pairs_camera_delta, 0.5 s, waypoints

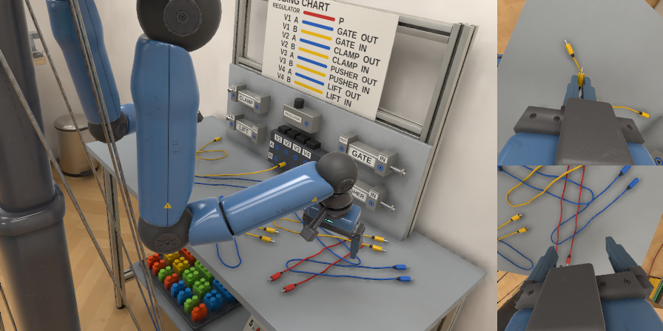R 181 167 926, 10 69 71, 86 30 -41, 94. L -287 -101 1445, -38 73 58, 47 -39 79, 11. Base. Camera 702, 8 -88 -48

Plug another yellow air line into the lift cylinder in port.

R: position x=+0 y=+0 z=+0 | L: position x=+82 y=-35 z=+15 rotation rx=-4.8 ry=+47.4 rz=+25.8 grip=-11 | base forward=+0 left=+0 turn_left=+0.0
